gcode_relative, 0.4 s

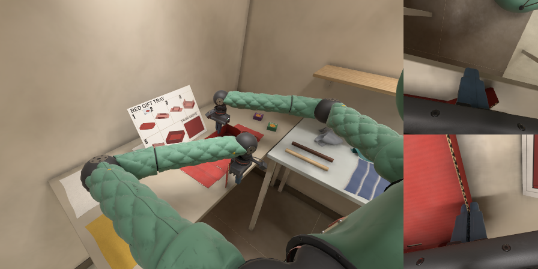R 897 -159 52, 0 0 -100, 91 42 0, 2. L 540 -66 35, 0 0 -100, -41 91 0, 0. Base. Camera 79 349 701, 73 -36 -58, -42 -91 3

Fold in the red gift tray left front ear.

T1 G91 G1 X0.1 Y-0.5 Z-0.2 A0.0 B0.0 C0.0 S0.0
T2 G91 G1 X13.9 Y13.0 Z-3.2 A0.0 B0.0 C0.0 S0.4
